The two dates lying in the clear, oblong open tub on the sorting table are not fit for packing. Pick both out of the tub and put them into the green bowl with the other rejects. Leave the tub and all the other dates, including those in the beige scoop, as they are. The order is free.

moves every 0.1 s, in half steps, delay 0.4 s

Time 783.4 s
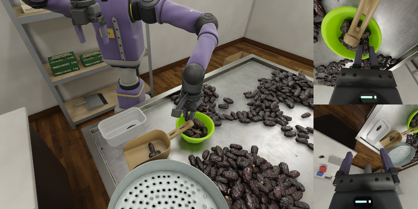C542 R452548385500600500598500479068e406518412 L526616366500600500426500567016e543550417

L496506505
L496506505
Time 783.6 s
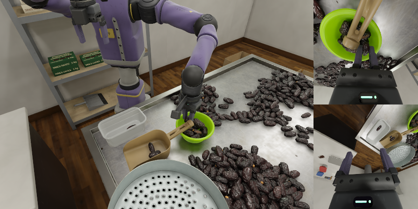C542 R452549385500600500598500479068e406518412 L526617366500600500426500567016e542551417

L497506503
L497508503
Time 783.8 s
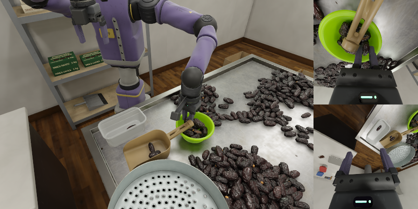C542 R452548385500600500598500479068e406518412 L525618366500600500426500567016e542551416

L497508503
L499504502498500499509
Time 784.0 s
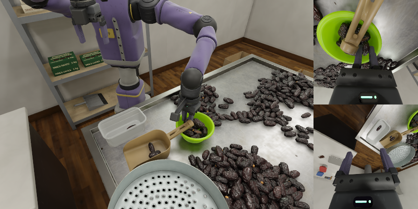C542 R452548385500600500598500479068e406518412 L525619366500600500426500567016e542551416

hold
hold
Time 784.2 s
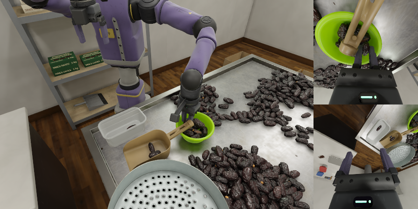C542 R452548385500600500598500479068e406518412 L525620366500600500426500567016e541552416

hold
hold
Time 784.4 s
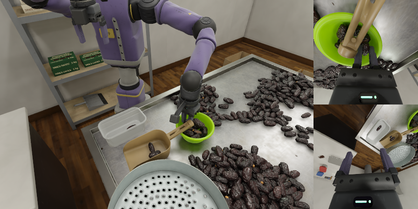C542 R452548385500600500598500479068e406518412 L525621366500600499425500567017e541552416

hold
L499486504
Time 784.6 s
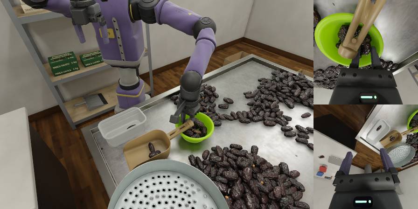C542 R452549385500600500598500479068e406518412 L525621366500600499426501567025e541552416

L499470504
L496448505
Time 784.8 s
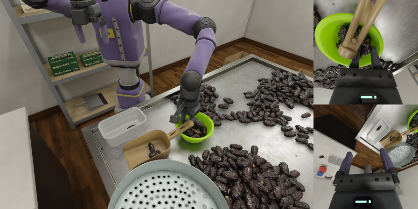C542 R452548385500600500598500479068e406518412 L525621366500600499426501567025e541552416

L492432503500500500503
L478432504
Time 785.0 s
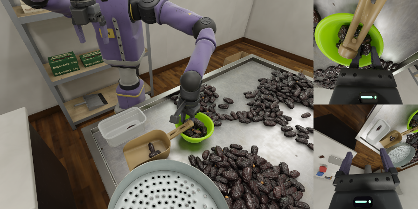C542 R452549385500600500598500479068e406518412 L525620366500600499426501567025e542552416

L459442504502504501500
L432466505502510501500
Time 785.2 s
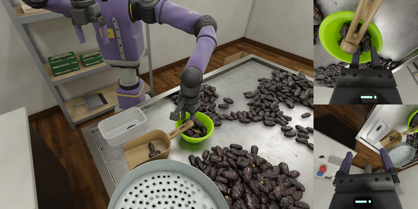C542 R452548385500600500598500479068e406518412 L525615366500600499426501567025e543550417

L410490507501514498500e470502461
L397502506501516498500
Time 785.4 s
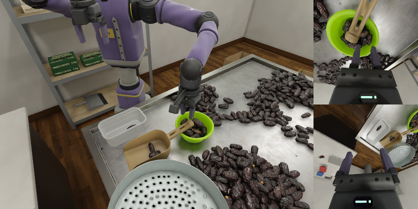C542 R452548385500600500598500479068e406518412 L523607366500600499426501567026e543548418

L391506507500516500500
L394504509499516502500
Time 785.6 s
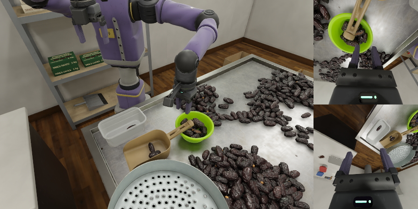C542 R452548385500600500598500479068e406518412 L516603366500600499428500569028e542548416

L399502510500518503500
L401506510502516501500
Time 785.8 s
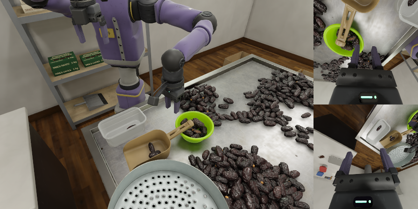C542 R452548385500600500598500479068e406517412 L508603366501600500431501573028e540548414

L408512508500512500500
L425518507500508500500
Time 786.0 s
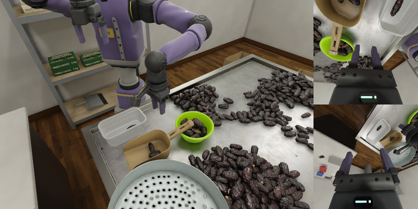C542 R452549385500600500598500479068e406517412 L494604367501600499437501578028e533550406

L445522505
L469520505499502502500
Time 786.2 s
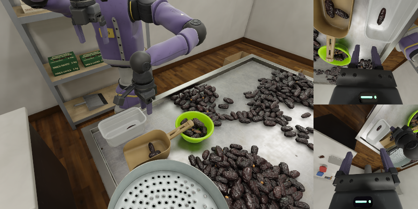C542 R452548385500600500598500479068e406517412 L483605368501600500442500581028e527551402

L489514504
L499506504
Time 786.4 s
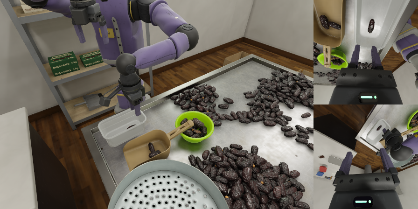C542 R452549385500600500598500479068e406517412 L474607368501600500445500583028e521553398

hold
hold
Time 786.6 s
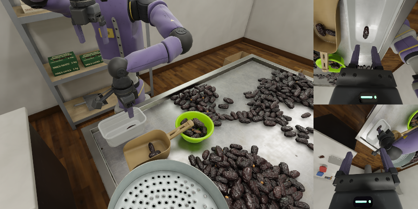C542 R452549385500600500598500479068e406517412 L471610368501600500445500584028e518555397

hold
L500512503
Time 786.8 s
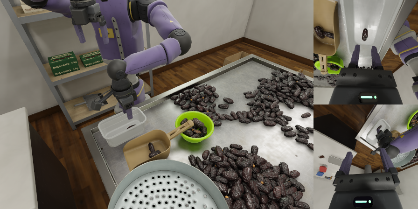C542 R452548385500600500598500479068e406517412 L471611368500600500445500584028e518555397

L503528503
L504548501
L504562501
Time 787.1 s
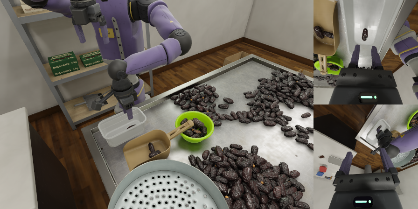C542 R452548385500600500598500479068e406517412 L471611368500600500445500584028e518555397

L503562503
L502552504500500500497
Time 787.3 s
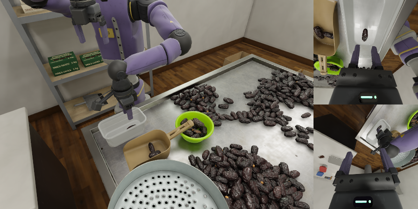C542 R452548385500600500598500479068e406517412 L471613368500600500446500584028e518557398

L499534504500500500496
L499520504497500500508
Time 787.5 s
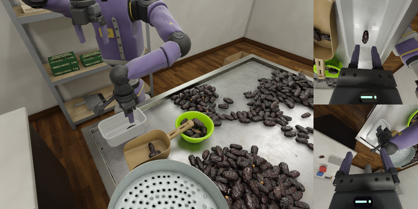C542 R452548385500600500598500479068e406517412 L471617368500600500445500584028e517558398

L500508503497500500497
L500500503500500500500
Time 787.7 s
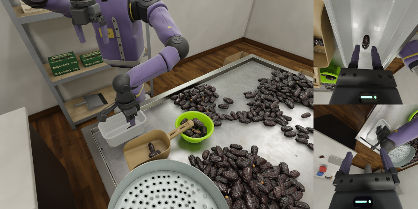C542 R452549385500600500598500479068e406517412 L472624368500600500445500584028e516561399

hold
L497498503500500500497
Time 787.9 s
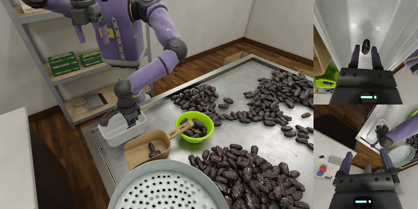C542 R452548385500600500598500479068e406517412 L472629368500600500445500584024e515564399

hold
L499498504500500500497
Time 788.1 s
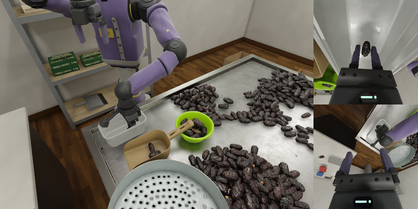C542 R452548385500600500598500479068e406517412 L472630368500600499445501584026e515564399

hold
hold
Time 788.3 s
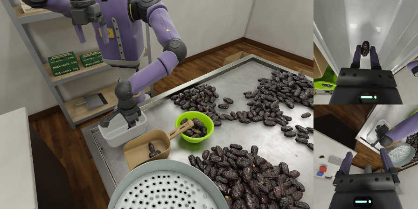C542 R452548385500600500598500479068e406517412 L472630368500600500445500584018e515564399

L499484502
L499466502
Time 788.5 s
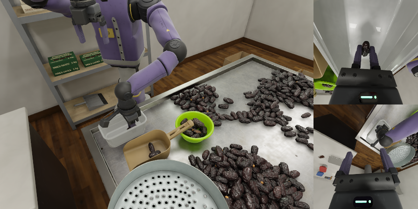C542 R452549385500600500598500479068e406517412 L472630368500600500445500584018e515564399

L502438504
L503414505
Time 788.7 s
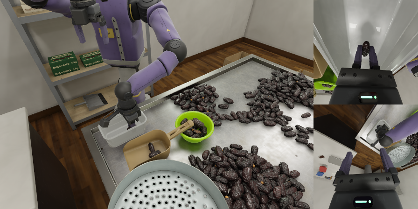C542 R452549385500600500598500479068e406517412 L472630368500600500445500584016e515564399

L510404501e518452492
L520408496500498500500
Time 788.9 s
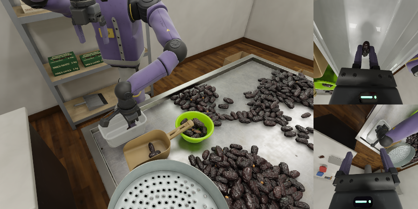C542 R452549385500600500598500479068e406517412 L472629368500600500446500584016e515563399

L542430491500494500500
L566454488500492497500
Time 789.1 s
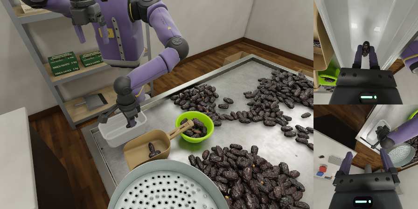C542 R452549385500600500598500479068e406517412 L472620368500600500445500584016e518558399

L585476484500490497500
L598492481498486499500
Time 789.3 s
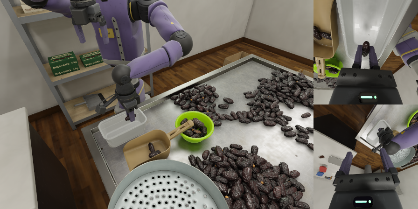C542 R452549385500600500598500479068e406518412 L474610368500600499445501584016e521553398

L605500485498486499500
L608498488498486499500
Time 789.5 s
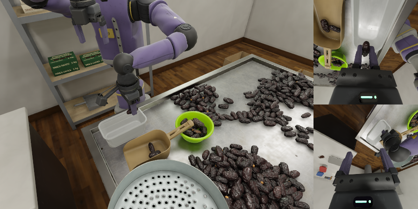C542 R452549385500600500598500479068e406517412 L479603366500600499443501582016e526550401

L608496485498486499500
L608498485497486497500
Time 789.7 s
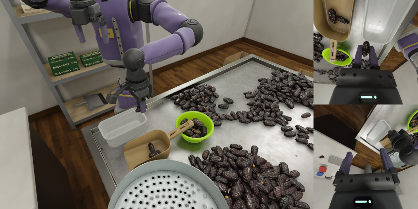C542 R452549385500600500598500479068e406517412 L489601364500600499440501580016e531549405

L607498484497486497500
L604498484498488499500
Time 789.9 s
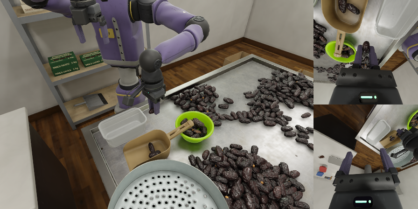C542 R452549385500600500598500479068e406517412 L502602362501600499435501576016e536548409

L586514487498492499500
L560534491
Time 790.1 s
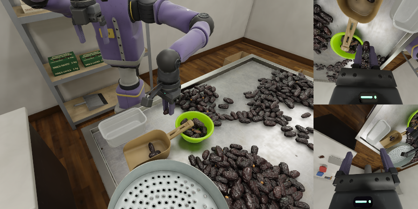C542 R452548385500600500598500479068e406518412 L514601360501600498431502573016e539547412

L532548496498498499500
L511552502
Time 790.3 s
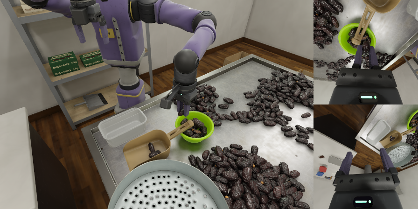C542 R452548385500600500598500479068e406518412 L525601358501600497428502569016e541547414

L502540504
L499524504
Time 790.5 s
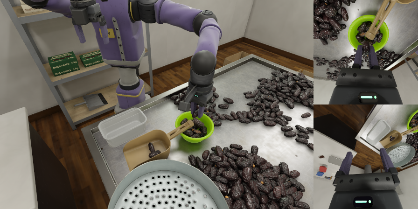C542 R452548385500600500598500479068e406518412 L534604357501600497426503567016e540548414

L499510504
L499500504498500499500
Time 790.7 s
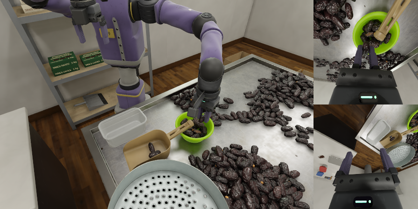C542 R452548385500600500598500479068e406518412 L537608356501600497426502567016e540549413

hold
hold
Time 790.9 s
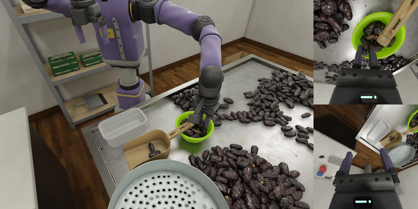C542 R452549385500600500598500479068e406518412 L537613356501600497426503567016e539551413

L497500503
L497502503
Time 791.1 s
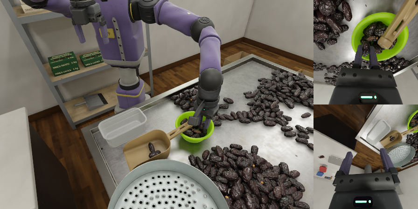C542 R452548385500600500598500479068e406518412 L537615356501600497426503567016e539551413

L496506505
L496508505
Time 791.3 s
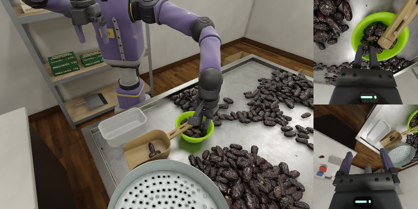C542 R452548385500600500598500479068e406518412 L538615356502600496426504567016e539551413

L498508506
L496510505
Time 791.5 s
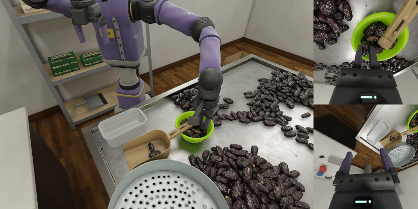C542 R452548385500600500598500479068e406518412 L537615356502600496426504567016e539552413

L496510505
L496508505
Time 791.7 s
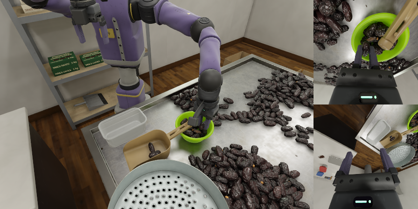C542 R452548385500600500598500479068e406518412 L537616356502600496426504567016e539552412

L496508505
L498506506
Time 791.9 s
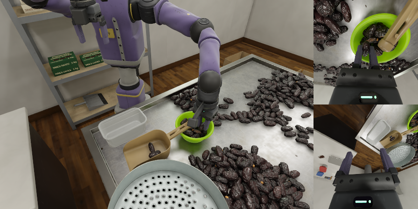C542 R452548385500600500598500479068e406518412 L537617357502600497426504567016e538553412

L498504506500500500509
L498502506
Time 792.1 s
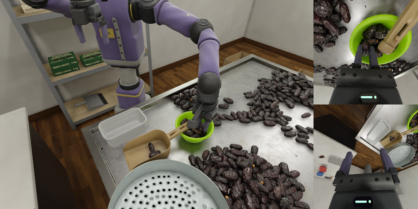C542 R452548385500600500598500479068e406518412 L537619356502600496426504567016e538553412

hold
hold
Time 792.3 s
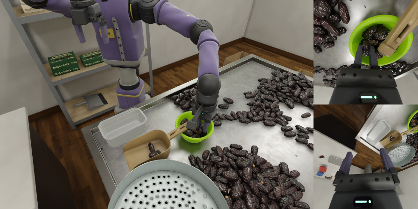C542 R452548385500600500598500479068e406518412 L537620356502600497426504567016e538553412

hold
hold
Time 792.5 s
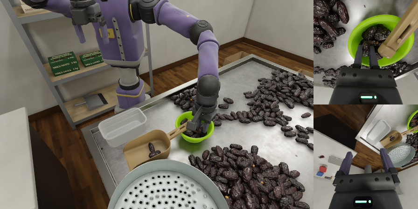C542 R452548385500600500598500479068e406518412 L537621357502600497426503567023e538554412

L498484506
L498466506
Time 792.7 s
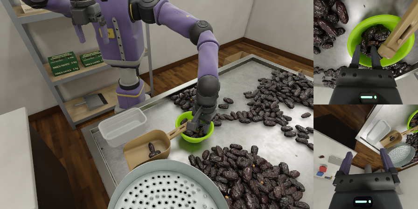C542 R452548385500600500598500479068e406518412 L537621357502600497426503567025e538554412

L496440507
L494418513500500500540
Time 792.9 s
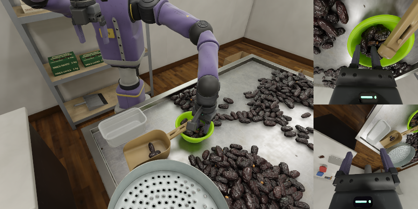C542 R452548385500600500598500479068e406518412 L537621357502600497426503567025e538554412

L489404519500500500540
L482400527500500500540
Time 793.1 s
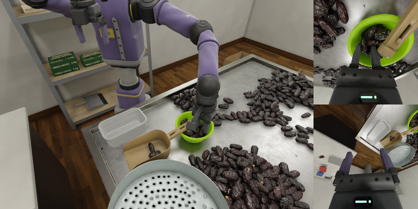C542 R452549385500600500598500479068e406518412 L537618357502600497426503567025e539552413

L479410537
L478428544
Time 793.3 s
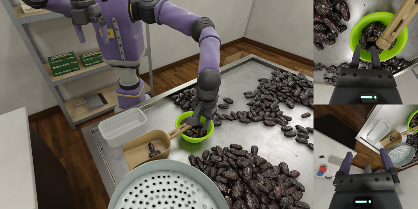C542 R452549385500600500598500479068e406518412 L537614357502600496426504567025e540551414

L481452537
L489472522
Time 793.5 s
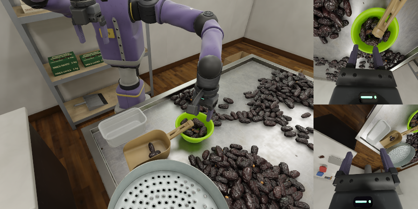C542 R452548385500600500598500479068e406518412 L535600360502600496426504567050e544545418

L494488510
hold
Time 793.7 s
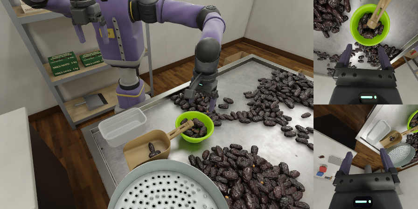C542 R452548385500600500598500479068e406518412 L533591364502600495426505567068e546543422

hold
hold
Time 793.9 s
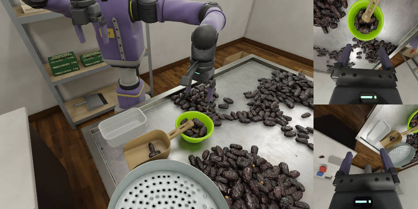C542 R452548385500600500598500479068e406518412 L532587367502600496426504567068e547542423

hold
hold
